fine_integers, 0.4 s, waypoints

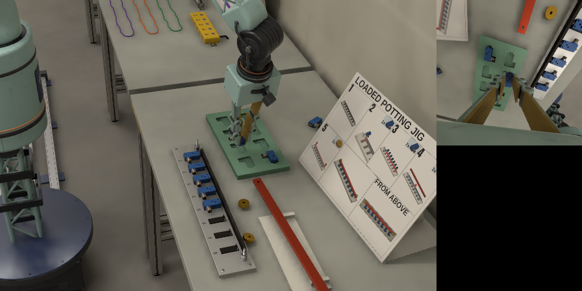R 661 -511 945, -2 22 -97, -98 -17 -2, 20. Base. Camera 179 -1823 1957, 24 76 -60, 96 -29 2
66075,-51102,94454,-22753,19088,2368,2021,0,0,0

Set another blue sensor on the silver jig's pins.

62072,-58783,94634,-27101,13705,2410,853,5,12,-1
